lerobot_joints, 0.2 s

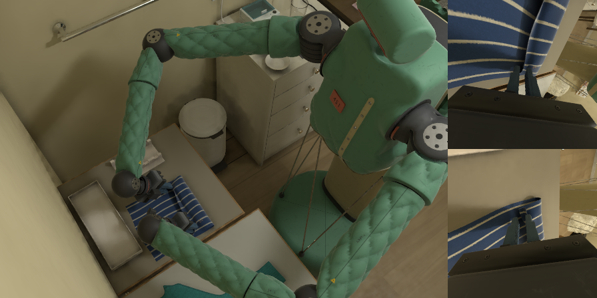R joints 75 44 -93 94 -74 101 -40, 690 -236 830, -60 0 -80, -80 -1 60, 15. L joints 72 18 -88 84 107 -99 -23, 691 -61 828, -60 0 -80, -80 -1 60, 13. Torso joints 676. Base. Camera 908 455 2224, -29 -44 -85, -84 55 0
{"right_j1.pos": 75.5, "right_j2.pos": 43.8, "right_j3.pos": -93.0, "right_j4.pos": 93.7, "right_j5.pos": -73.5, "right_j6.pos": 101.4, "right_j7.pos": -39.6, "right_grip.pos": 14, "left_j1.pos": 71.8, "left_j2.pos": 18.5, "left_j3.pos": -87.9, "left_j4.pos": 83.6, "left_j5.pos": 106.7, "left_j6.pos": -99.4, "left_j7.pos": -22.8, "left_grip.pos": 11, "t1.pos": 675.5, "forward.pos": 0.0, "left.pos": 0.0, "turn_left.pos": 0.0}

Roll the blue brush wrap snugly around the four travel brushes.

{"right_j1.pos": 76.1, "right_j2.pos": 43.8, "right_j3.pos": -92.8, "right_j4.pos": 93.7, "right_j5.pos": -73.9, "right_j6.pos": 101.6, "right_j7.pos": -39.4, "right_grip.pos": 15, "left_j1.pos": 72.3, "left_j2.pos": 18.3, "left_j3.pos": -87.5, "left_j4.pos": 83.2, "left_j5.pos": 106.7, "left_j6.pos": -99.8, "left_j7.pos": -22.9, "left_grip.pos": 14, "t1.pos": 675.5, "forward.pos": 0.2, "left.pos": 0.0, "turn_left.pos": 0.0}
